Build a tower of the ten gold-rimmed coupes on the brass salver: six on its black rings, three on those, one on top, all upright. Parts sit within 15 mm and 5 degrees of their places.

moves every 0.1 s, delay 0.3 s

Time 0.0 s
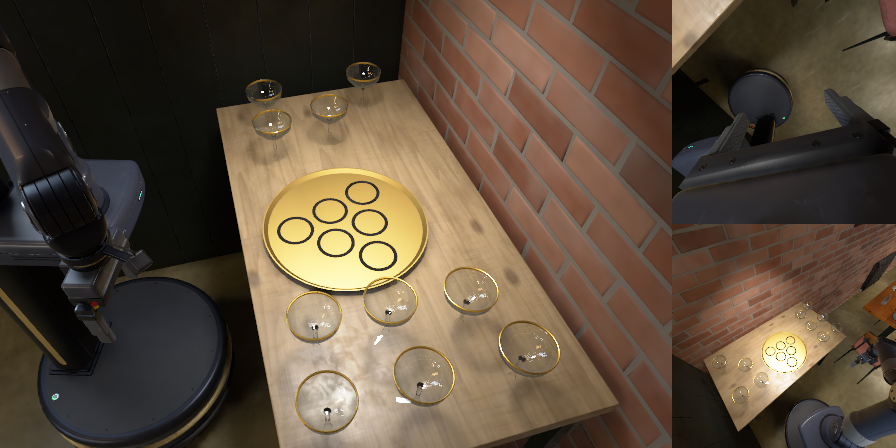C548 R413669359500600499498499400110e369569417

hold
B504501504
B515505516
B529511531
B541517544
B549520553
B553522558
B552521557
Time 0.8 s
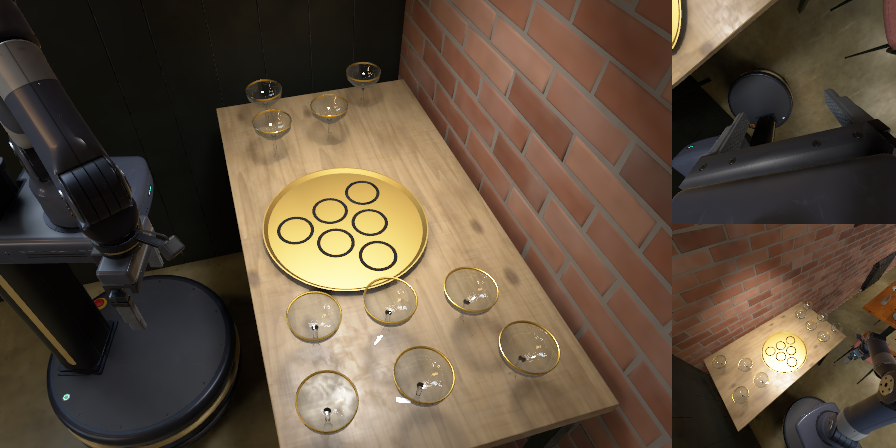C548 R427669366501600500504500400110e376569421

B549520553
B540516544
B528511531
B514506516
hold
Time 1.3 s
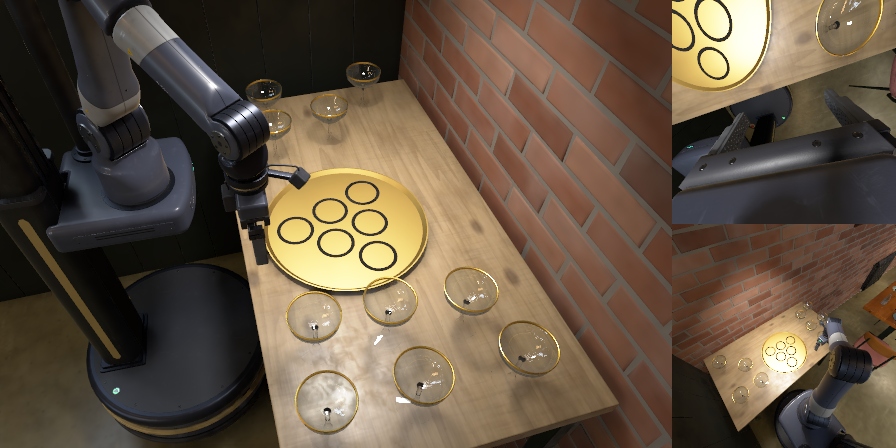C548 R467669398500600499524499403110e406569441

hold
hold
hold
hold
hold
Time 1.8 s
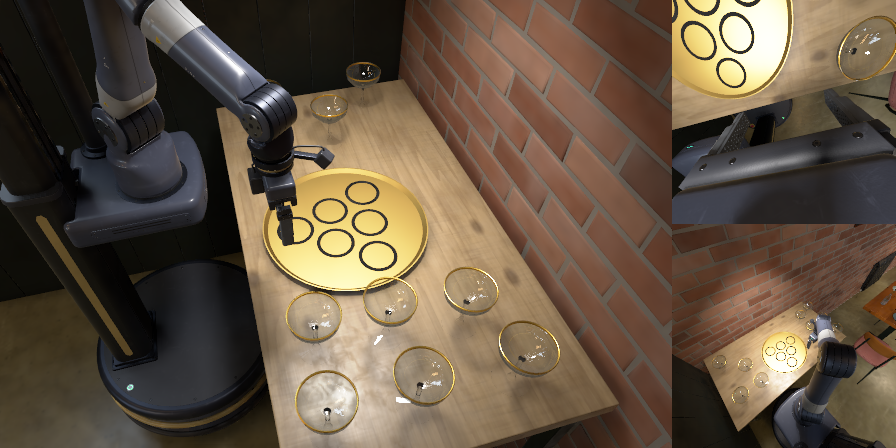C548 R474669406501600500528499404110e414569448

R498500507
R497501516
R495501530
R494502542
R492504550
R492505553
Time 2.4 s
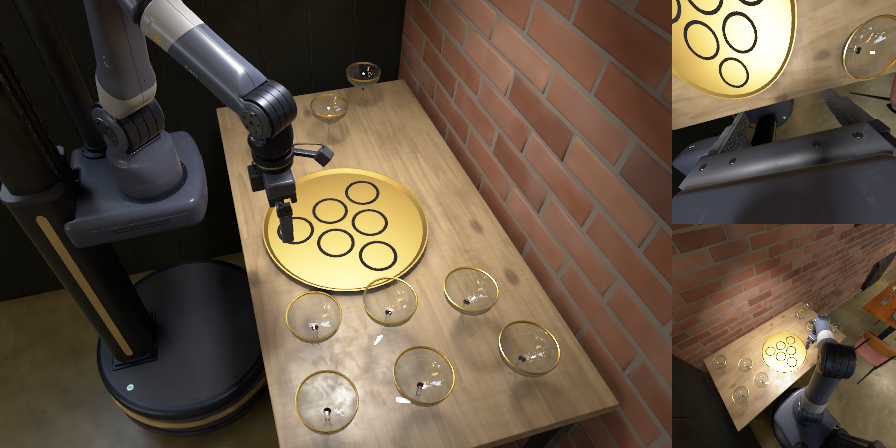C548 R473669409501600500528499404110e413568450

R492504554
R491504555501500501500
R491505554
R492506553
R492506554
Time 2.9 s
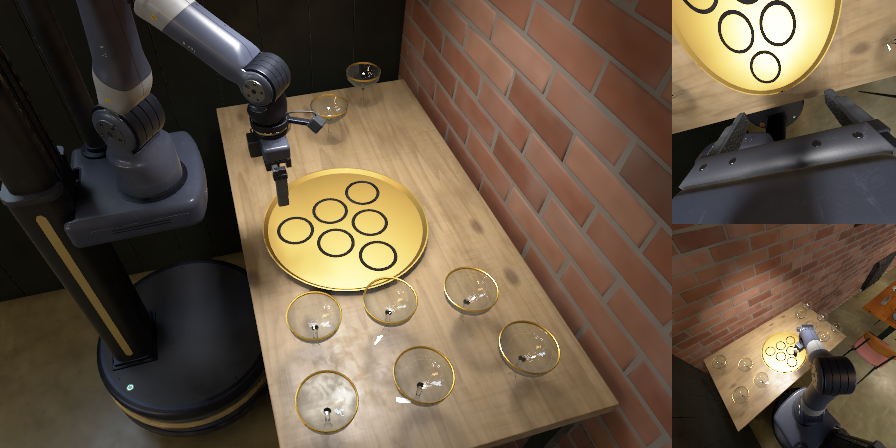C548 R469672435501600499528499404110e404565460

R492506555
R492506554501501500500
R492506554
R493507554
R493508553
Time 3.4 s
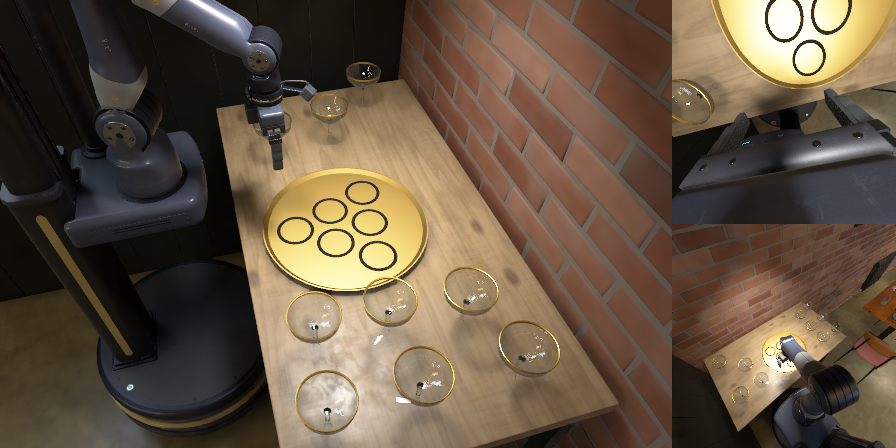C548 R464675465500600499528499404110e398564465

R492508553
R493509553
R494510548500500500500
R494510540
R496508527
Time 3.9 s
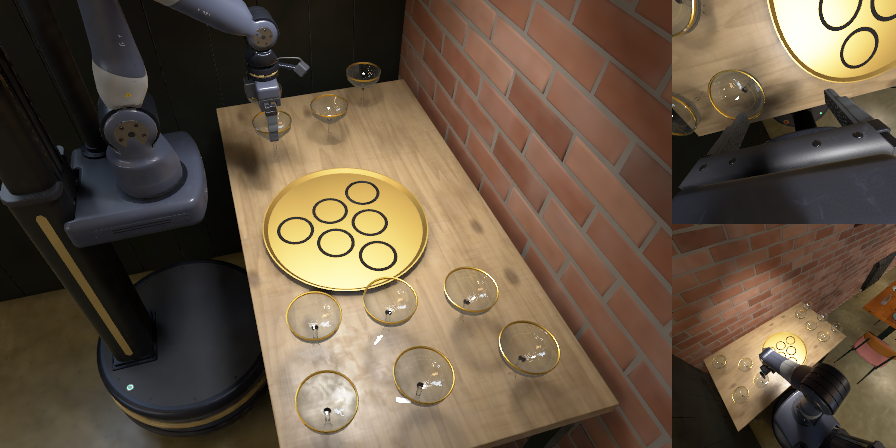C548 R459679493500600499527499404110e401565469

R499507515
R500504506
hold
hold
R500500499
